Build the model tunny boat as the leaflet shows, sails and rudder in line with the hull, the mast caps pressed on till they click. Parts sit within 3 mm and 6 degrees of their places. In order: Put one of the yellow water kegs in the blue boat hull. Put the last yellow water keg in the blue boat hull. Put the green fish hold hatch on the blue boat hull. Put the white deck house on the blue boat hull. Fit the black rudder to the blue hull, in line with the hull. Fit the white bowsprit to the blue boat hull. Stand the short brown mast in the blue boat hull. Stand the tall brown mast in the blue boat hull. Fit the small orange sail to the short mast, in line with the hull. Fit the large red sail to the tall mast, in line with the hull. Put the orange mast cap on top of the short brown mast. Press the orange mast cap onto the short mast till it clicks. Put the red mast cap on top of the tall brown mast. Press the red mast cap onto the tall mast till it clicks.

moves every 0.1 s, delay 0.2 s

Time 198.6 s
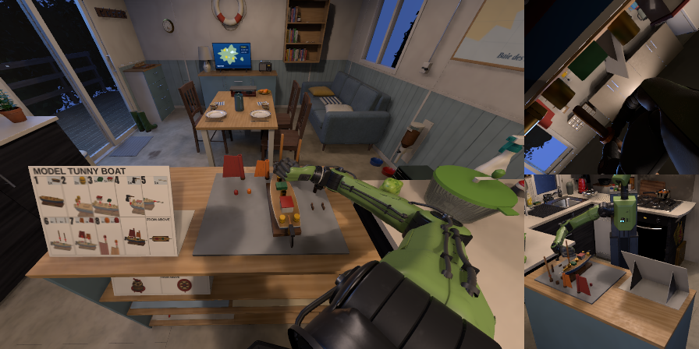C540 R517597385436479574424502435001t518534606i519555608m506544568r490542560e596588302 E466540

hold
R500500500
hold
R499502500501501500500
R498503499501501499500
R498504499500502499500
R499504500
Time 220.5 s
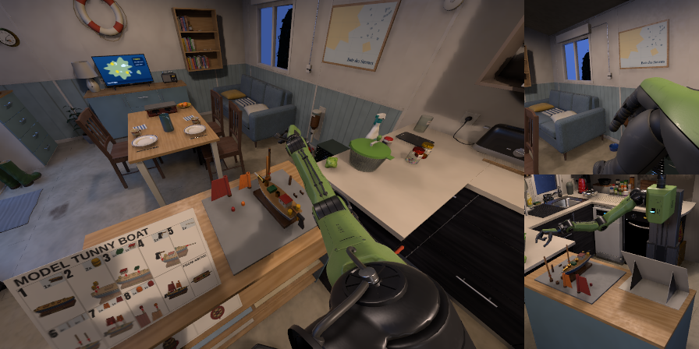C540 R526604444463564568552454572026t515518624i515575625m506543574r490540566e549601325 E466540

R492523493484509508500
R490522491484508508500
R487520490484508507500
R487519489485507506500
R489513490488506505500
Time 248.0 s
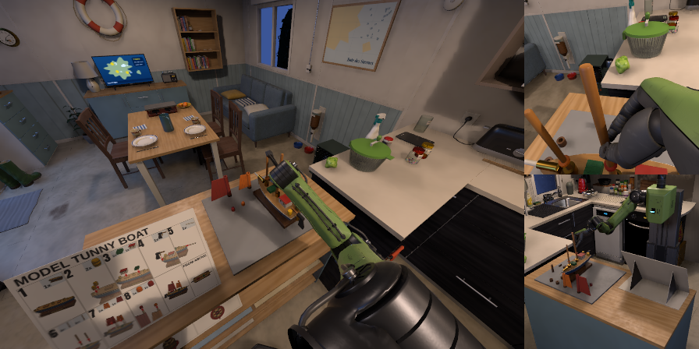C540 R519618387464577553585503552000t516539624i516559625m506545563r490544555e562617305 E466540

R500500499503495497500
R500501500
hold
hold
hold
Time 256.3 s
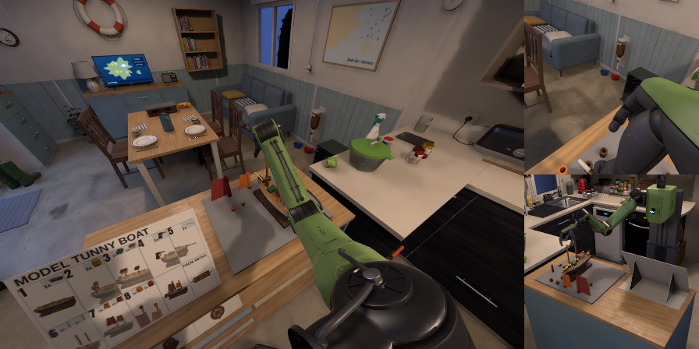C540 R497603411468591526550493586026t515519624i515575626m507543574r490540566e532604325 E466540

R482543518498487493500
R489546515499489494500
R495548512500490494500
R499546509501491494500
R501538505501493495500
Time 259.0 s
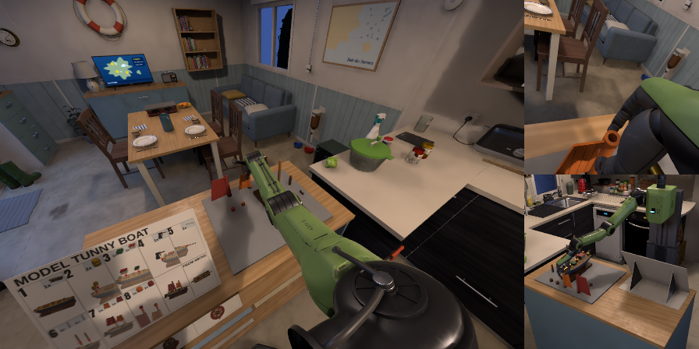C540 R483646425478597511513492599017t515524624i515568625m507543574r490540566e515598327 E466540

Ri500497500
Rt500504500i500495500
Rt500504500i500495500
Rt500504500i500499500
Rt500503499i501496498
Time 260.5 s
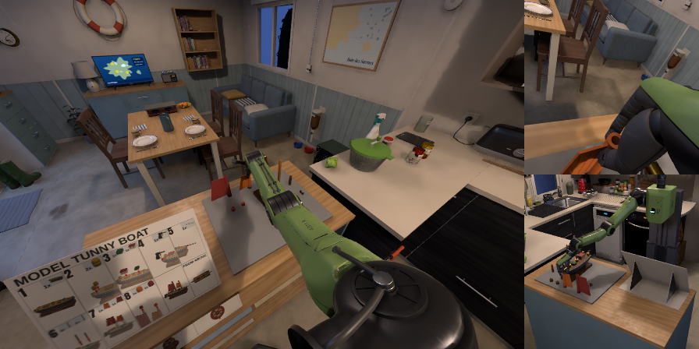C540 R483646425478597511513492599004t515532624i516559625m507544568r490540560e516597327 E466540

R501499499
Rm500501498r500501499
hold
hold
Rt501509498i502490497
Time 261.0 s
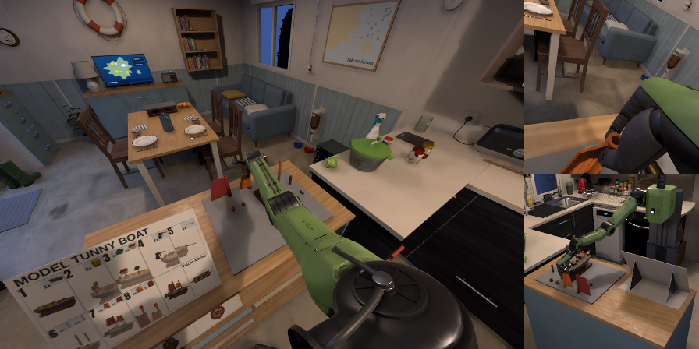C540 R483646425478597511513492599005t515532624i516559625m507544564r490541557e516598327 E466540

Rt500499500i500499500m500499501r500499500
Rt500498500i500501500
Rt500497500i499502500
R500500500t500497500i499503500
Rt500495500i500507499m500500502r500500503
Rm500498504r500499505
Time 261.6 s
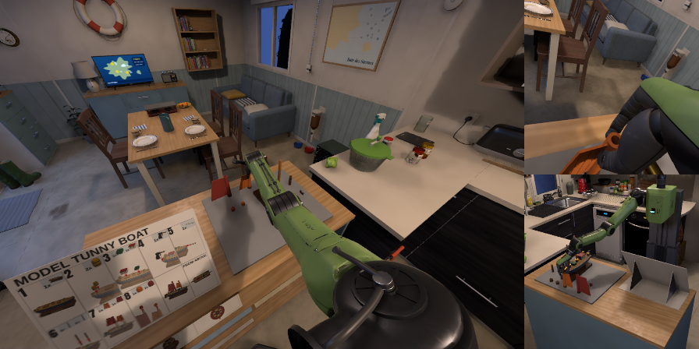C540 R483646425478597511513492599008t515530624i515562626m507544564r490541556e516598327 E466540

Rt500498501i500504500m499500507r500499506
Rm499500506r500499506
Rm500502504
Rm500500502r500500503
Rm500500502
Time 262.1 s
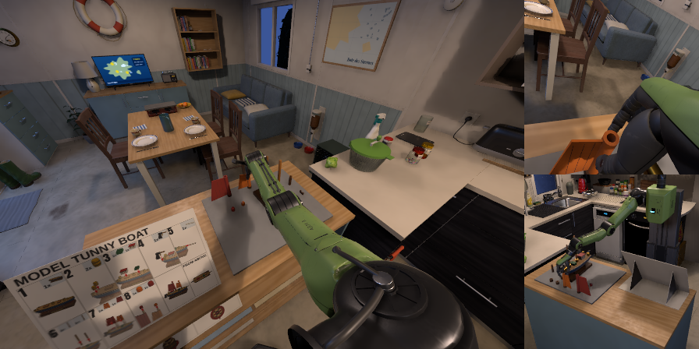C540 R483646425478597511513492599016t515525625i515569626m506543571r490540563e516598327 E466540

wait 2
Rt500507500i500494500m500500501
hold
Rt500506500i500494500
Rt500506500i500494500
Rt500503499i500497499
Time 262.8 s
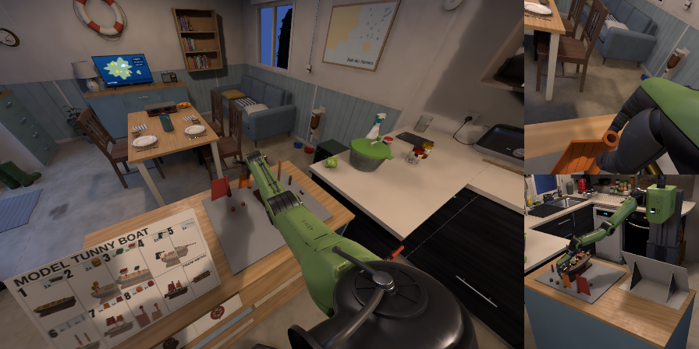C540 R483646425478597511513492599009t515530625i515564626m506543574r490540566e516598327 E466540

Rt500507498i501493498m500500499r500500499
Rt501511496i502489496m500500497r500500497
Rt501512496
Rt501512496i502488496m500500497r500500497
Rm500500497r500500497
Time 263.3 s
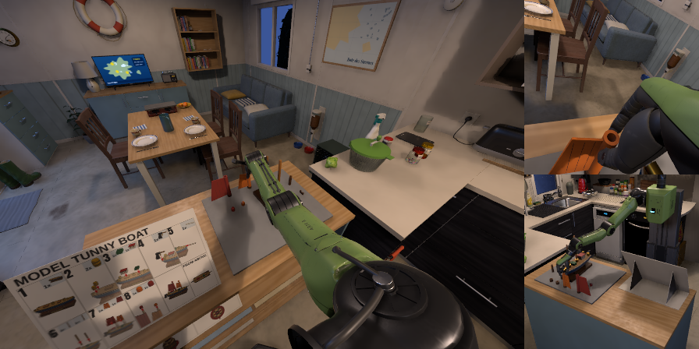C540 R483646425478597511513492599005t515533625i515562626m506543573r490540565e516598327 E466540

Rm500500497
Rm500500497r500500497
hold
R500496500t501516495i502484495m500500497r500501497
R499489500t502517494i503483494m500500497
R500483500500501500500m500500497
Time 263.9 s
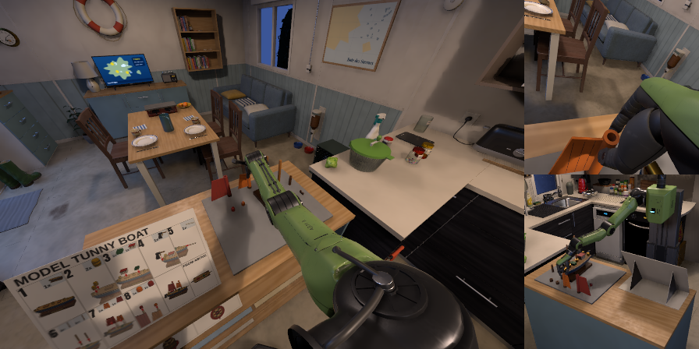C540 R483646425478597511513492599005t515533624i516561625m507544568r490540559e516598327 E466540

R500479500t502518494m500501497r500501499
R501478500500501500500
R501476501500501500500
R503472500499502500500r500501499
R506466498497504500500
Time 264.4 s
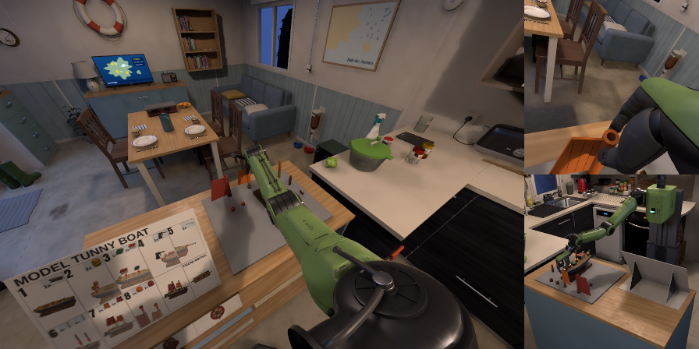C540 R483638425479597511514492599005t515534624i516561626m507545563r490542557e516598328 E466540

R510461494495506500500
R514456490493507499500
R517453487493507499500
R517450488495507500500
R517451487497507501500
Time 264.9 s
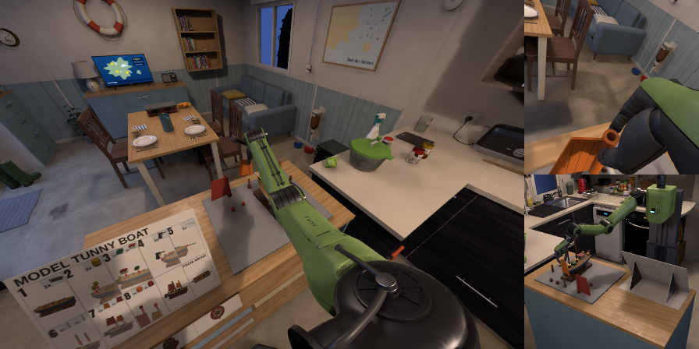C540 R487620423479598507522498598005t515534624i516561626m507545563r490543556e518594330 E466540

R517451487499507501500
R518453487501507502500
R519453487502507502500
R519457486503507502500
R518465486504506501500
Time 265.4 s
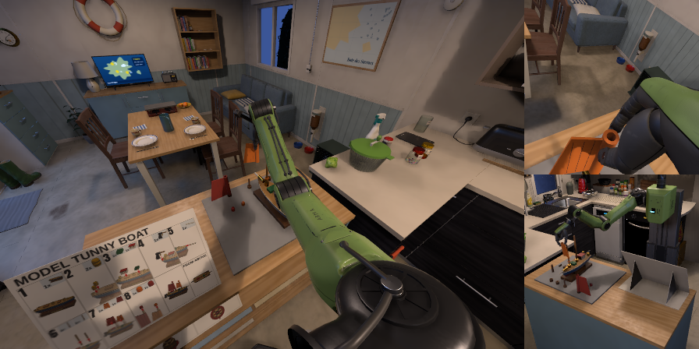C540 R496595416478597506534502594005t515534624i516561626m507545563r490543556e522588333 E466540

R516477487504504500500
R513487488503503499500
R509495490502503499500
R507500492501503500500
R505505494501502500500
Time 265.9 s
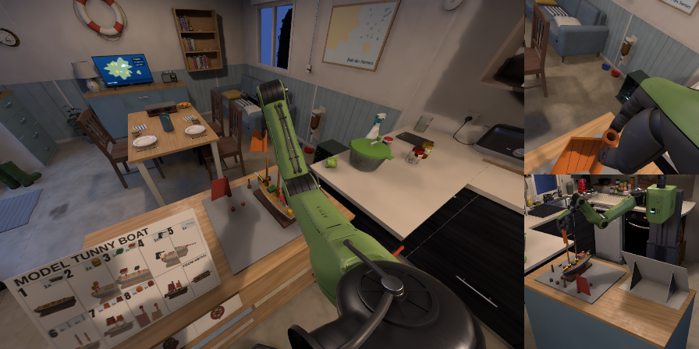C540 R504579409478596515543496590005t515534624i516561626m507545563r490543556e527587335 E466540

R503510497501502499500
R502509499
R501505500
R500501500
hold
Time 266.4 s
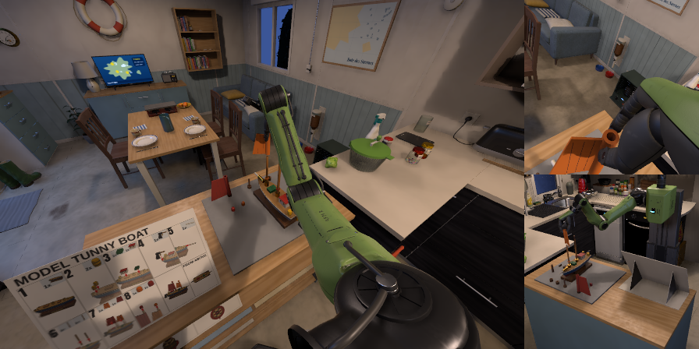C540 R507582407479596518546494588005t515534624i516561626m507545563r490543556e530591333 E466540

hold
R499501499
R499503499501502501500
R499504499501502502500
R500504499t503517495
R500504499
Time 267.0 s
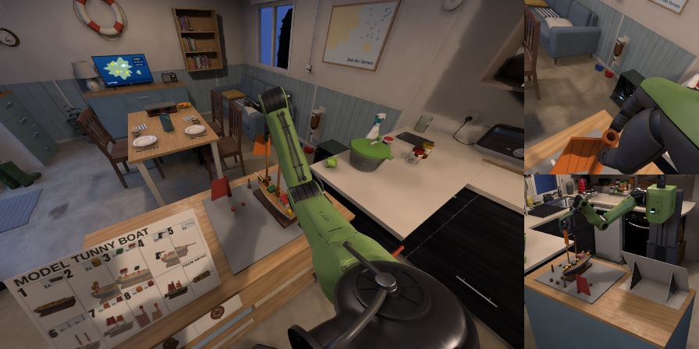C540 R507583407479596518547494588005t515534624i516561626m507545563r490543556e531592332 E466540

R500504500500500500500
R500503501
R500503500
R500504500
R500505500500501500500
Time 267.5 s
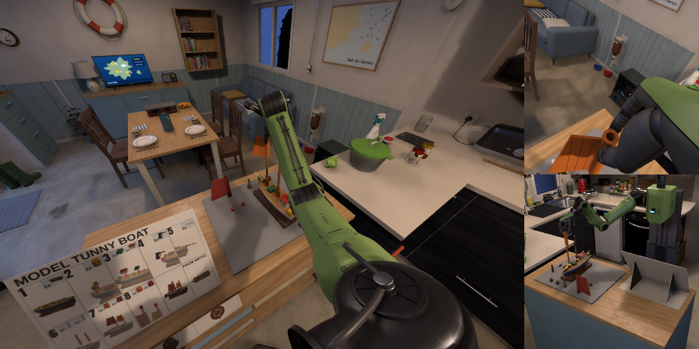C540 R507585407478596519548494587005t516533625i516561626m507545563r490543556e531593332 E466540

R500506500
R500506500
R500505500
hold
hold
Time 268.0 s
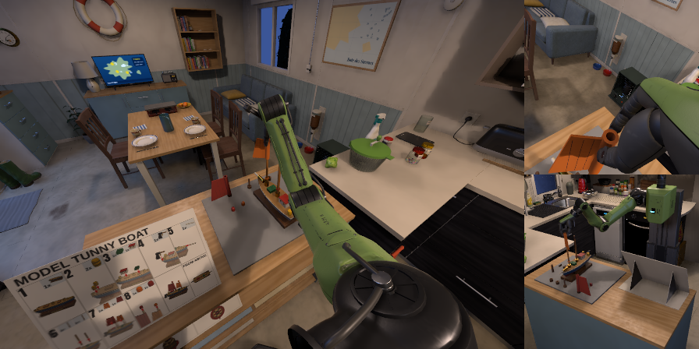C540 R507588407478596519549494587005t516533625i516561626m507545563r490543556e532595331 E466540

hold
R500506500
R500514500500501500500
R499520499
R499521498
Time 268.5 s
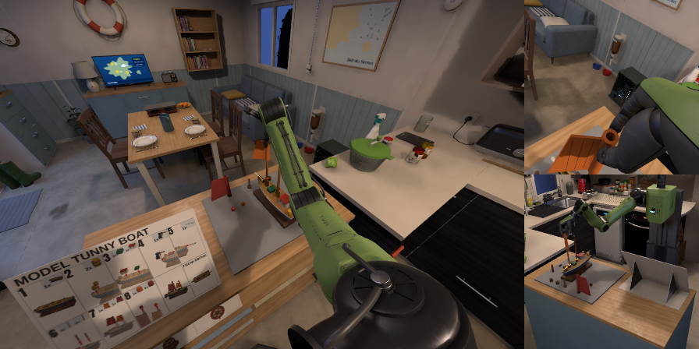C540 R507590407479596519549494587005t516533625i516561626m507545563r490543556e532596331 E466540

R500522499500501500500
R500522500
R500522501
R500521501
R500521501
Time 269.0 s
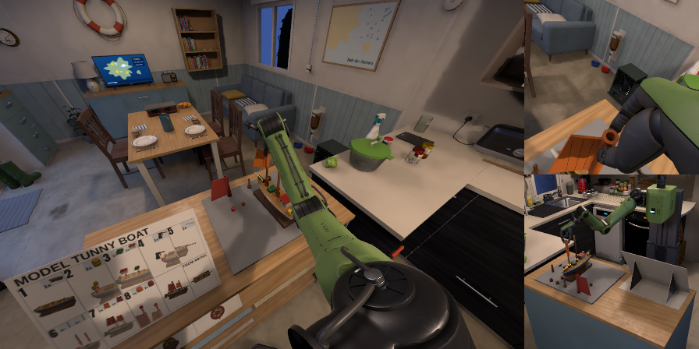C540 R507601407479596519551494586005t517533625i516561626m507545563r490543556e534602327 E466540

R500521500
R500520499
R500518499t500517494i502483494
R499515499
R499512499
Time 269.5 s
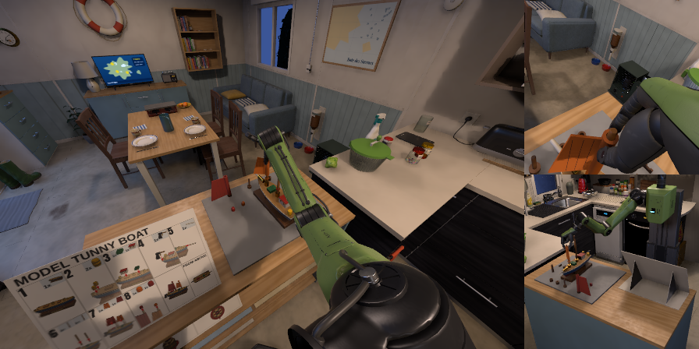C540 R507612407479596519551494586005t517533625i516561626m507545563r490543556e536607323 E466540

R500507499
hold
hold
hold
Rt501513496i502487496
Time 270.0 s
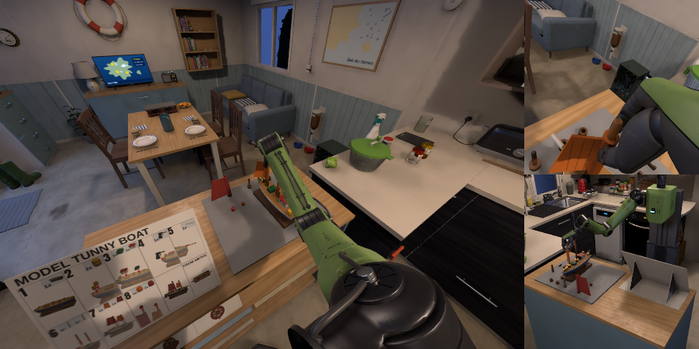C540 R507616407479596520551494586005t516534625i515561625m507545563r490543556e537609321 E466540

Rt500504499i500495499
Rt500499500i500501500
Rt500498500i500502500
Rt500497500i500503500
Rt500496500i500504500
Rt500492500i500507500m500499505r500498504
R499499500i500505500m500499504r500499505
Rt500496500m500498507r500500507
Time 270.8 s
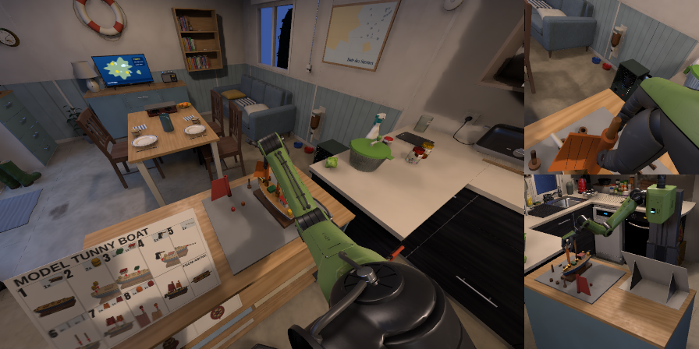C540 R507616407479596519551494586011t515530625i515565626m507545563r490543556e537609321 E466540

Rm500500506r500499506
Rm499500506r500499505
hold
R500498499
R502490498
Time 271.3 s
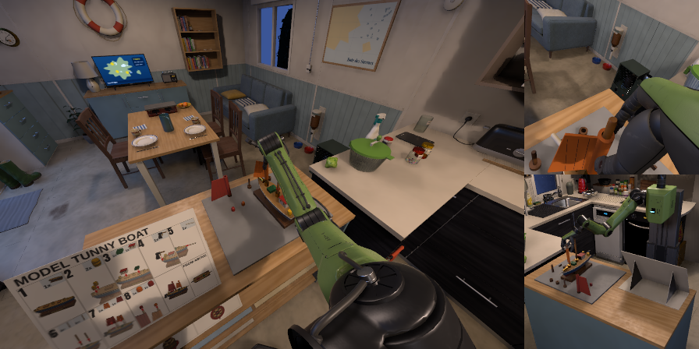C540 R507616407479596519551494586019t515523625i515570626m507543572r490540565e537609321 E466540

R504482497500502500500
R505478496500502500500
R505480495500502500500
R503487496
hold
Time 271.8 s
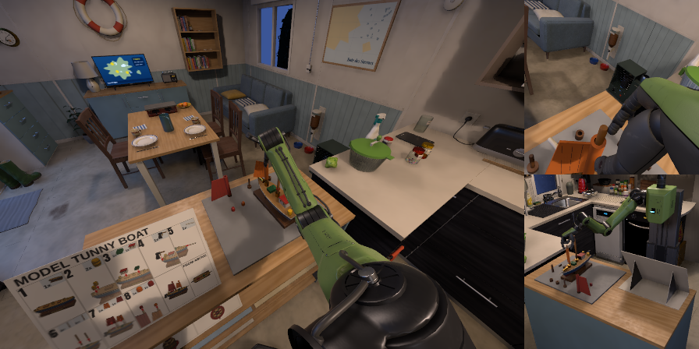C540 R508610406479596520552494585019t515523625i515570626m506543573r490540566e537607323 E466540

hold
hold
R500490501499498498500t500506500i500493500
R500481502499495496500
R497479504500492495500t500506500i500493500
